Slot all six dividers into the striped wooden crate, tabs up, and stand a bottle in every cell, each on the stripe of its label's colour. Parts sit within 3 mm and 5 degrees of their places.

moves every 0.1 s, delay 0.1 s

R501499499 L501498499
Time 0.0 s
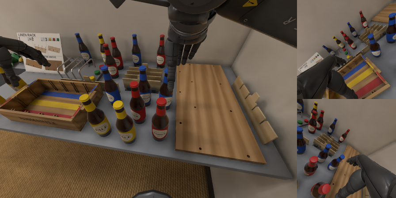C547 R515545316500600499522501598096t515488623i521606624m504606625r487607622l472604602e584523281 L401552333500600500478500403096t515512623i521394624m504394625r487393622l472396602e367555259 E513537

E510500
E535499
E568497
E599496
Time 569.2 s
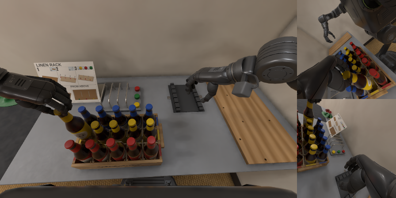C552 R545583318498600503429497571043t515518625i521576625m503576625r487576621l473579609e632549265 L431578297505600506400505495019t516469624i522435625m504435625r487440622l472438609e363546234 E500552

L501504500
L501503500
L501503500
L501505500
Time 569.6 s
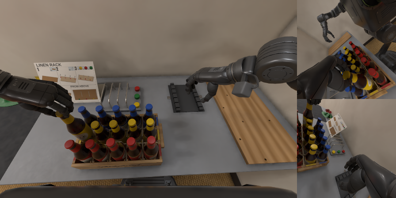C552 R545583318498600503429497571043t515518625i521576625m503576625r487576621l473579609e632549265 L431580297505600506400505495019t515469624i522435625m504435625r487440622l472438609e363546233 E500552

L501506500
L501507500
L501506500
L500505500
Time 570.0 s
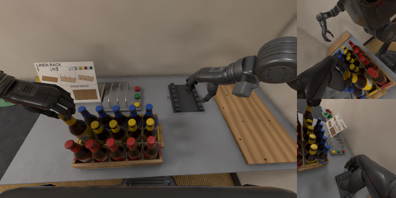C552 R545583318498600503429497571043t515518625i521576625m503576625r487576621l473579609e632549265 L431583297505600506400505495019t515469624i522435625m504435625r487440622l472438609e363545232 E500552

L500503499
hold
hold
hold
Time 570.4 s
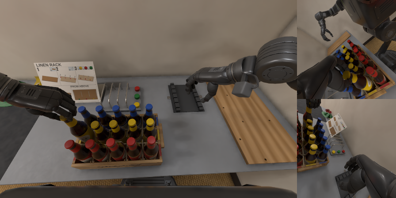C552 R545583318498600503429497571043t515518625i521576625m503576625r487576621l473579609e632549265 L431585296505600506400505495019t515469624i522435625m504435625r487440622l472438609e363545231 E500552

hold
hold
Lt501486495
hold
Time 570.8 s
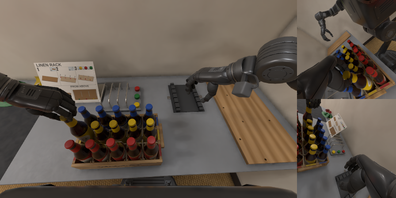C552 R545583318498600503429497571043t515518625i521576625m503576625r487576621l473579609e632549265 L431585296505600506400505495019t515469624i522435625m504435625r487440622l472438609e363545231 E500552

hold
L501499500
L501500500
L501501500
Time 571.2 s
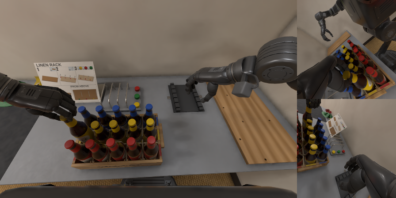C552 R545583318498600503429497571043t515518625i521576625m503576625r487576621l473579609e632549265 L431586296505600506400505495019t516469624i522435625m504435625r487440622l472438609e363545231 E500552

L500502500
L500503500
L500503500
L501502500
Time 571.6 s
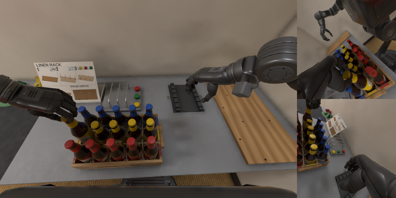C552 R545583318498600503429497571043t515518625i521576625m503576625r487576621l473579609e632549265 L431587296505600506400506495019t516469624i522435625m504435625r487440622l472438609e363545231 E500552

L501502500
L501502500
hold
hold
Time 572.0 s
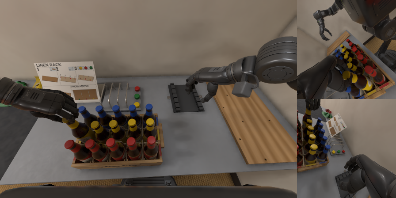C552 R545583318498600503429497571043t515518625i521576625m503576625r487576621l473579609e632549265 L431589296505600506400505495019t516469624i522435625m504435625r487440622l472438609e363545231 E500552

hold
hold
hold
hold
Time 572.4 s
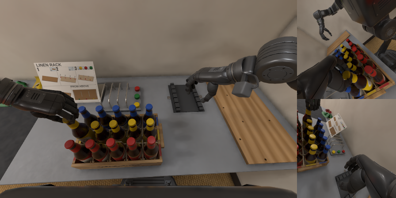C552 R545583318498600503429497571043t515518625i521576625m503576625r487576621l473579609e632549265 L431589296505600506400505495019t516469624i522435625m504435625r487440622l472438609e363545231 E500552

hold
hold
L500501500
L500504500
L501508501
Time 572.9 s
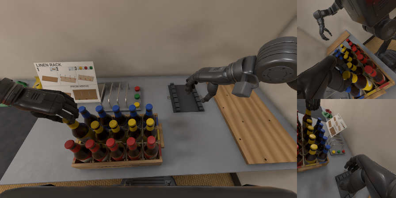C552 R545583318498600503429497571043t515518625i521576625m503576625r487576621l473579609e632549265 L431589296505600506400505495019t516469624i522435625m504435625r487440622l472438609e363544231 E500552

L501510501
L502511501
L501511500
L501511500
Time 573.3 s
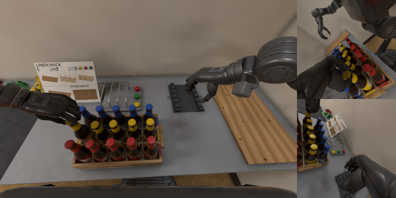C552 R545583318498600503429497571043t515518625i521576625m503576625r487576621l473579609e632549265 L431594296505600506400505495019t516469624i522435625m504435625r487440622l472438609e363545231 E500552

L501511500
L501511500t501486496i499509497
L501510501
L501508501
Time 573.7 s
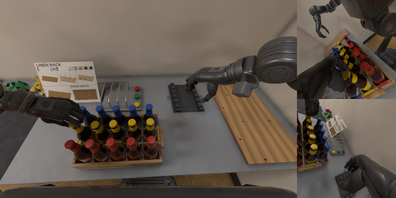C552 R545583318498600503429497571043t515518625i521576625m503576625r487576621l473579609e632549265 L431599296505600506400505495019t516469624i522435625m504435625r487440622l472438609e363545231 E500552

L501505501
L500502500
hold
hold
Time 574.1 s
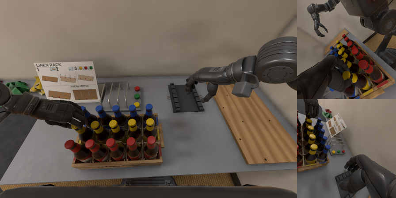C552 R545583318498600503429497571043t515518625i521576625m503576625r487576621l473579609e632549265 L431603297505600506400506495019t516470624i521435625m504436625r487440622l472438609e363545232 E500552

hold
hold
hold
hold
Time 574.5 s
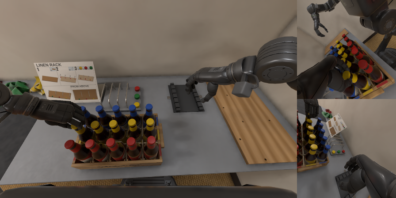C552 R545583318498600503429497571043t515518625i521576625m503576625r487576621l473579609e632549265 L431603297505600506400505495019t516470624i521435625m504436625r487440622l472438609e363545232 E500552

hold
hold
hold
L501498501
